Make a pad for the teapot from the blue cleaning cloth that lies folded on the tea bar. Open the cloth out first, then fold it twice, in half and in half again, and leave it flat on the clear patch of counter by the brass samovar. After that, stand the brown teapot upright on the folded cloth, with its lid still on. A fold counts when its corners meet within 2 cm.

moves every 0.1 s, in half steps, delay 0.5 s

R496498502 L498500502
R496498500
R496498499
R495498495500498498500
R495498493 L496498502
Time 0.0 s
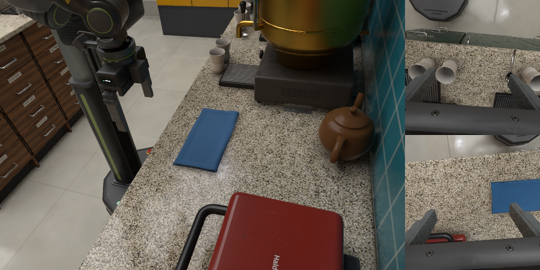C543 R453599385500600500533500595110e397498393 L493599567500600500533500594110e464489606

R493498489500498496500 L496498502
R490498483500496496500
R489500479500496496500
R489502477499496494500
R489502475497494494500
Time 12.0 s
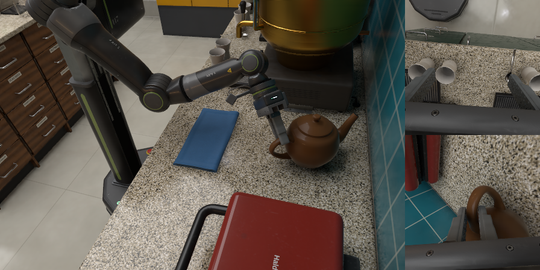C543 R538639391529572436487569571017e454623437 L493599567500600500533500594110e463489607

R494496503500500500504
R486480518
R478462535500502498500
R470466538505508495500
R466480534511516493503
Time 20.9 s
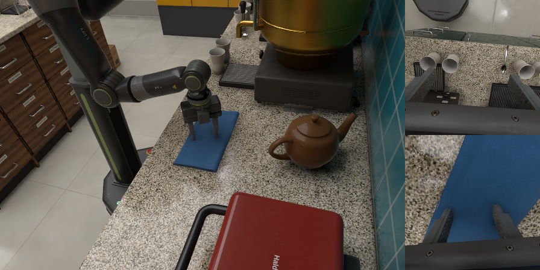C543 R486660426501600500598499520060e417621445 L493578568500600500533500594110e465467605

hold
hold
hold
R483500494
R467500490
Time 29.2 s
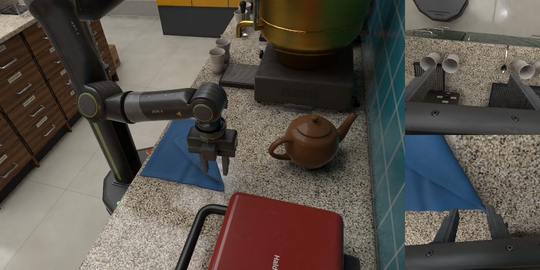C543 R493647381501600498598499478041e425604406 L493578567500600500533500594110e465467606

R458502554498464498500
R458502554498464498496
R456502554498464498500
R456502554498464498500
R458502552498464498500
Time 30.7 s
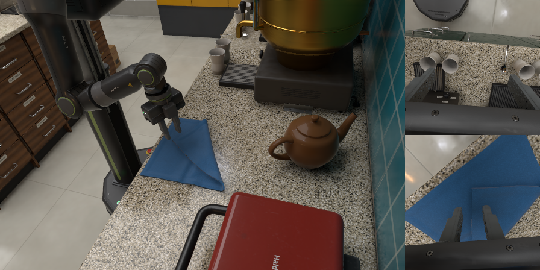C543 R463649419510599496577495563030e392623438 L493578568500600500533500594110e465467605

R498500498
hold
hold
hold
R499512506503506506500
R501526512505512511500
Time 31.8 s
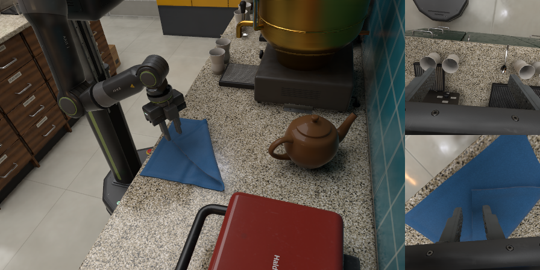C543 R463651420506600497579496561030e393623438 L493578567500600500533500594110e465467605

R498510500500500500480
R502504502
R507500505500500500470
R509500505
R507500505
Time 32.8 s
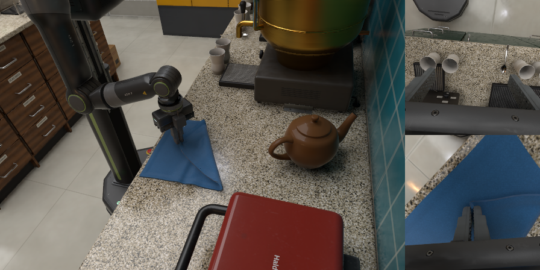C543 R466660422500600500583500555004e398624443 L493578567500600500533500594110e465467605

R502484500499508492500
R508466501496514484500
R514454502496520482500
R525446505498526482500
R543444507498530482500
R557448507500532486500
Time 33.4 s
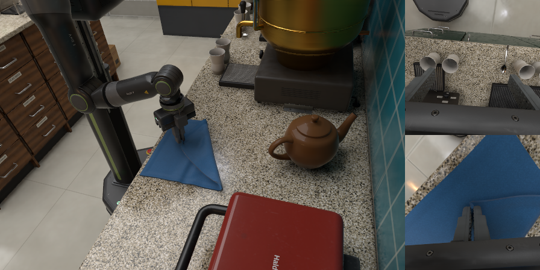C543 R467660423500600500583500555004e399624444 L493578567500600500533500594110e465467605

R569458508503532490500
R576472511503530494500
R578486513503530496500
R580498512505530495500
R578510511506530497500
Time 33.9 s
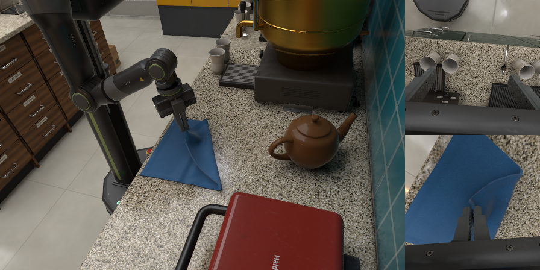C543 R473647424515599495592488537004e401624446 L492578567500600500533500594110e465467605

R574522509506530501500
R566536510509530505500
R557546507509530509500
R541552505510530513500
R527552503508528515500
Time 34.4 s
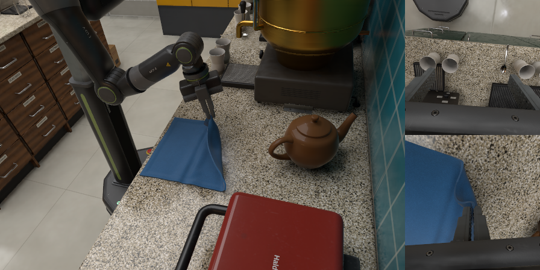C543 R495641427519598494598482508004e421620448 L493578567500600500533500594110e465467605

R514544500508522515500
R506532499505516511516
R500516500503508506500
hold
hold
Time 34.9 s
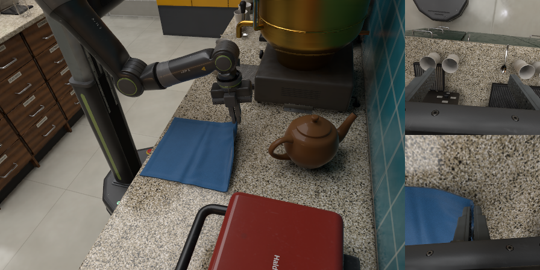C543 R512652430509600497597490479004e437613446 L493578567500600500533500594110e465467605

hold
hold
R498494498500500500509
R502466498
R497438494
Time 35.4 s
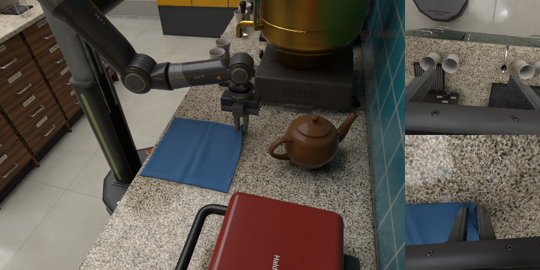C543 R515659430500600500594500467020e443610444 L493578567500600500533500594110e465467606

R468442486
R433462476
R410484469
R399500466
R395508465
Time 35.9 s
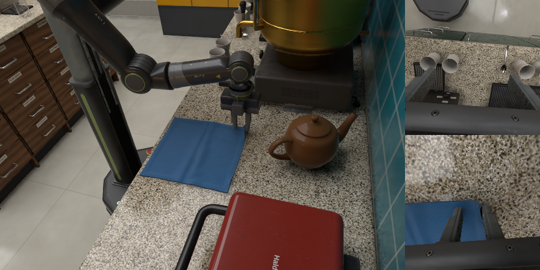C543 R515656430500600500594500467029e443609444 L493578567500600500533500594110e465467606

R397508466
R399506466
R399506466
R397506466
R397506466
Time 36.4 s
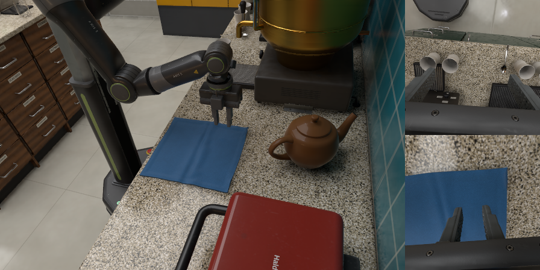C543 R498648424501600500594499467029e430616440 L493578567500600500533500594110e465467606

R399506466
R406506469
R420504474
R441502479
R467502490
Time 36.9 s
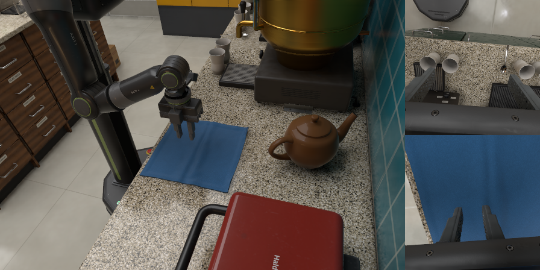C543 R470650415500600500594499467029e403621431 L493578567500600500533500594110e465467605

hold
hold
hold
hold
R498498500
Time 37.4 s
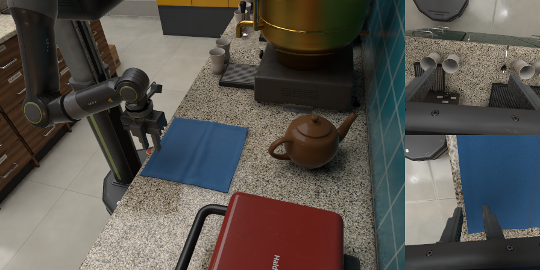C543 R447651407500600500594500467029e378616419 L492578567500600500533500594110e465467605

R498510500
R500530502
R500540504
R500536504
R498526502500500500490
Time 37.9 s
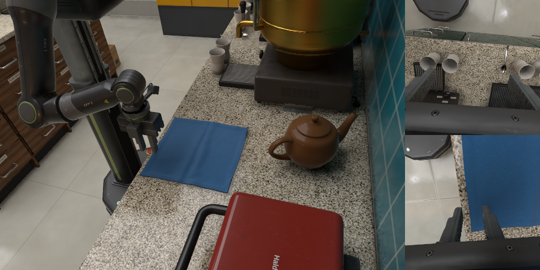C543 R446651407500600500594500467029e376615419 L493578567500600500533500594110e465467605

R498514500
R500506500500500500481
R506502497
R508500497500500500471
R508500497
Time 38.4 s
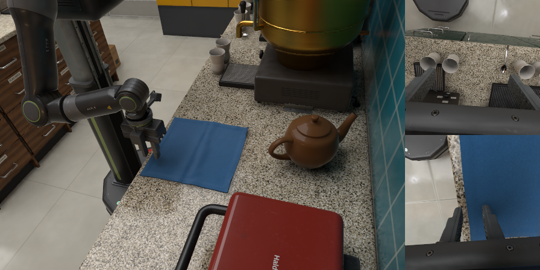C543 R446659407500600500594500467029e376617423 L493578567500600500533500594110e465467605

R508500497
R506500497
R504500498
hold
hold
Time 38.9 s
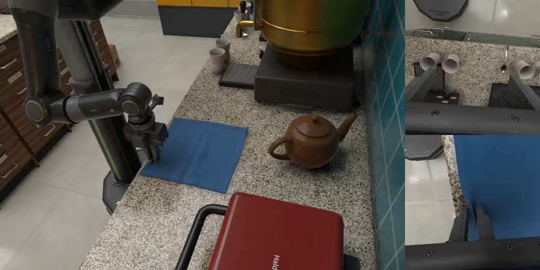C543 R448661407500600500594500467006e378618424 L493578567500600500533500594110e465467605

hold
R502478498500500496500
R510454497497500490500
R523440493497500490500
R535436488497500490500
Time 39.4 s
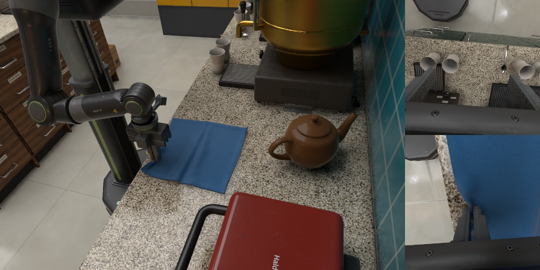C543 R449661406500600500594500467004e380618424 L493578567500600500533500594110e465467605

R548440482
R558448481499500494500
R566460478
R568470478
R572482477498498498500
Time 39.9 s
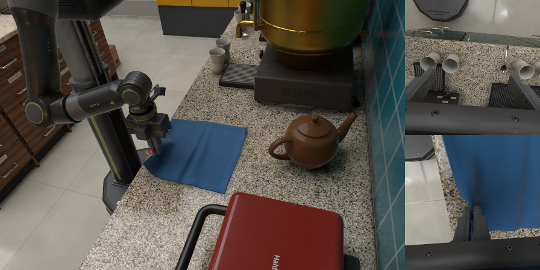C543 R453651405506600498594494467004e380616420 L492578567500600500533500594110e465467605

R572494477
R572504477
R570514475500500500500
R562522478
R548522484500500500500
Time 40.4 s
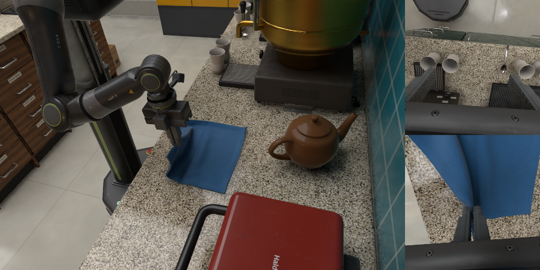C543 R471639399509600498594491467004e397613411 L493578567500600500533500594110e465467605

R525512491
R508502497
hold
hold
hold
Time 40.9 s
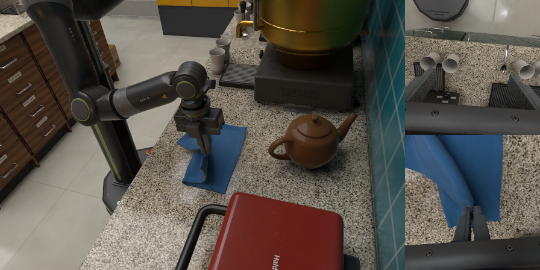C543 R490643393508600498594492468004e416610411 L493578567500600500533500594110e465467605

hold
hold
hold
R510516497500502502500
R523534491500502504500
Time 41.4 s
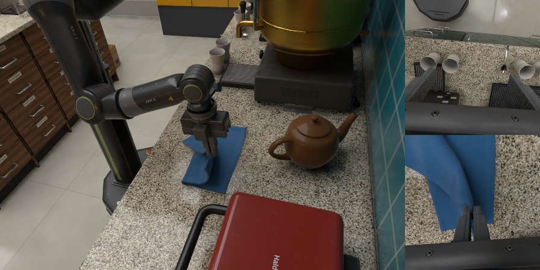C543 R492644392508600498594491468004e420610412 L492578567500600500533500594110e465467606

R531546490501500506500
R527552493501500508500
R517548494501500508500
R510536497503500506516
R502518500
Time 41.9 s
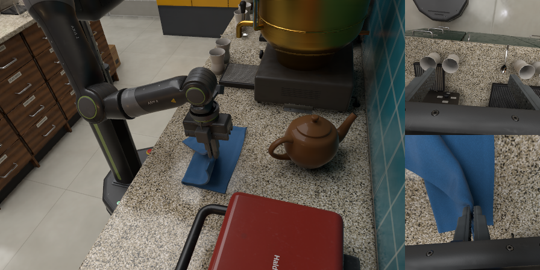C543 R494647391507600498594493467004e421609412 L492578567500600500533500594110e465467605

hold
hold
hold
hold
R500494498500500500509
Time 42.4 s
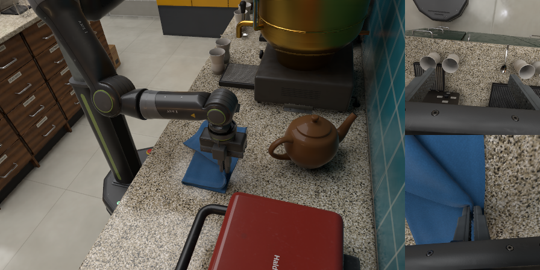C543 R500659389500600500594500467004e430607415 L493578567500600500533500594110e465467606

R502468498
R502442500500498500500
R493442509500490500500
R482456520500482500500
R473478527498474498500
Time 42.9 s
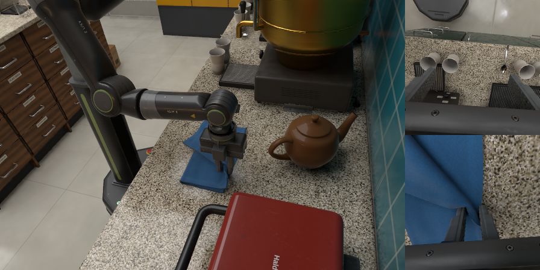C543 R500659390500600500594500467026e431607415 L493578567500600500533500594110e465467606

R470496534498468498500
R468504536498466500500
R468504534498466500500
R468504534500466498500
R468504534500468498500
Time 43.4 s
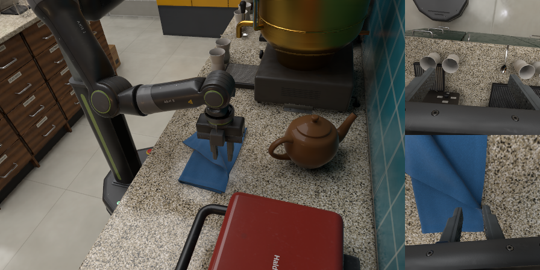C543 R498647392500600499597499476029e430606413 L493578567500600500533500594110e465467606

R468504534498468498500
R468504536498466500500
R468502536498466500500
R468502534500466498500
R468504534500466498500
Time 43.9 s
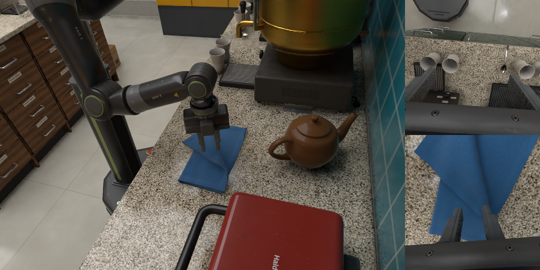C543 R490648402502600498600498509029e421613420 L493578567500600500533500594110e465467605

R468504534498466498500
R468504534498468500500
R470504532498470500500
R475502527500474498500
R480502521500480498500
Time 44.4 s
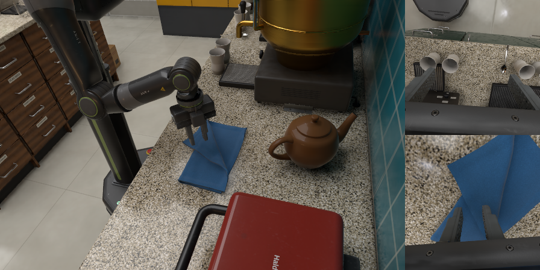C543 R481649411505600497592497540029e413619428 L493578567500600500533500594110e465467605

R489502509
R496500502
hold
hold
hold
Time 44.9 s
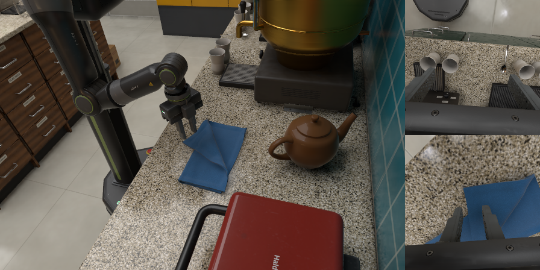C543 R474650420507600498577496564029e405622438 L493578568500600500533500594110e465467605

R492522499503498508500
R488542499506496513500
R492544499503496510500
R496536500500498504490
R496522500
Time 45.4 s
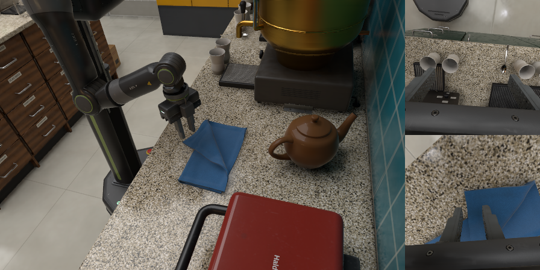C543 R473650420507600497575497566029e404623440 L493578567500600500533500594110e465467605

R498510500500500500481
R500502502
R505500505500500500494
R507500507500500500495
R507500507
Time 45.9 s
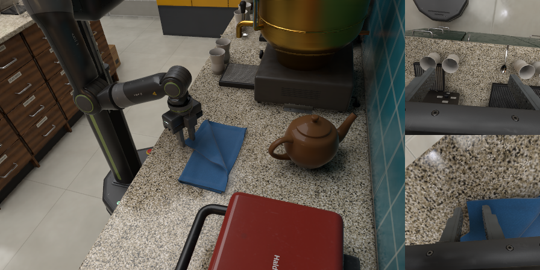C543 R472660421499600500574501567029e404623440 L493578567500600500533500594110e465467605

R505500505
R502500504
R500500502500500498490
hold
hold
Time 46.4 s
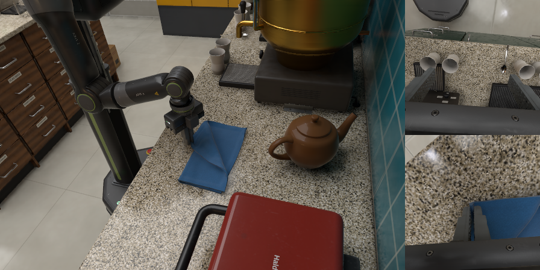C543 R474661422499600500574501568004e405623442 L493578567500600500533500594110e465467605

R502484500499510494500
R508468501499518488500
R517456504496524486500
R527448507496530486500
R543448509498534486500
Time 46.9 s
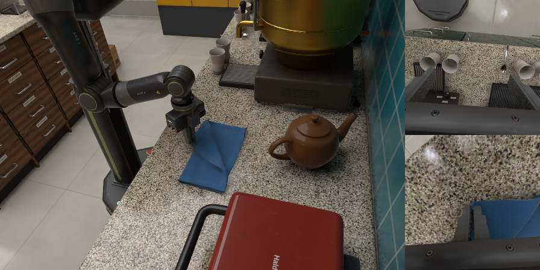C543 R474661423500600500574500568004e406623443 L493578567500600500533500594110e465467605

R558456511503536490500
R570468512503536494500
R574480513503534496500
R576496515503536496500
R574510515506536499500
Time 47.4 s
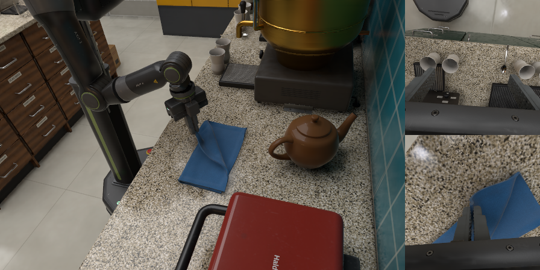C543 R480650424510599496586493551004e408623444 L493578567500600500533500594110e465467605

R566522512506534503500
R558534511507534505500
R543544509507534507500
R529546505507532511500
R516540502505526511500
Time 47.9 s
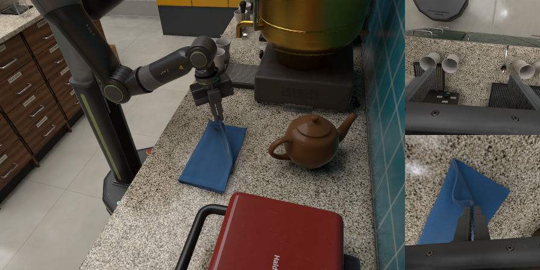C543 R500645428513599495598488519004e425619446 L493578567500600500533500594110e465467605

R508530501505518509516
R500516500503510506500
hold
R496500500
hold
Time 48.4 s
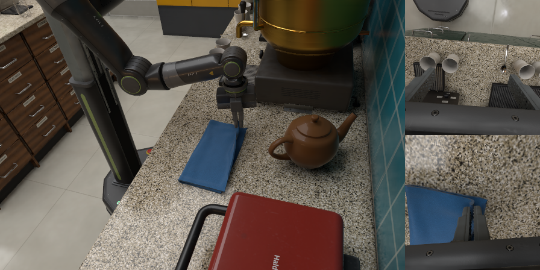C543 R513656430503600498599496487004e439612445 L493578567500600500533500594110e465467606

hold
R498494498502500500509
R502466498
R503438494500498500500
R494440483500488498500
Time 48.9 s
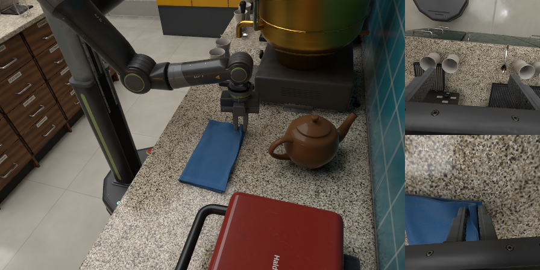C543 R514659430500600500598500481020e442610444 L493578568500600500533500594110e465467606

R484460470500476498500
R477482459502470498500
R474496453502466498500
R472502453502464498500
R472504455502464498500
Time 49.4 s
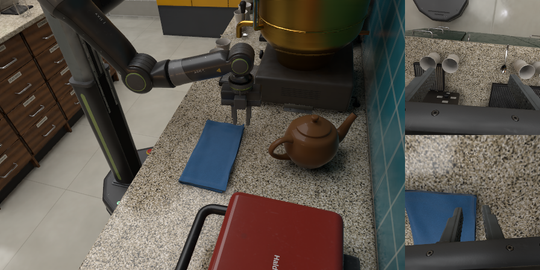C543 R515651429500600500598500482029e444609443 L493578567500600500533500594110e465467606

R472502453502464498500
R472502453502464498500
R472502455502464498500
R474502455502464498500
R474502453502464498500
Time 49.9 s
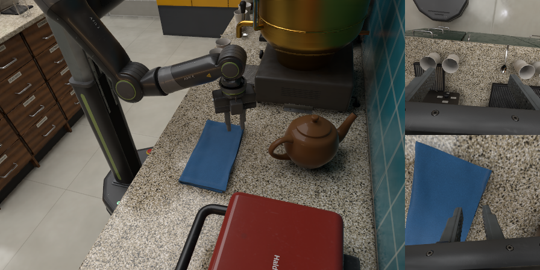C543 R509648418502600502599498513029e439610434 L493578567500600500533500594110e465467605

R472502455502464498503
R472502455502464498500
R472502455502464498500
R472502455501464496500
R474502455501464496500
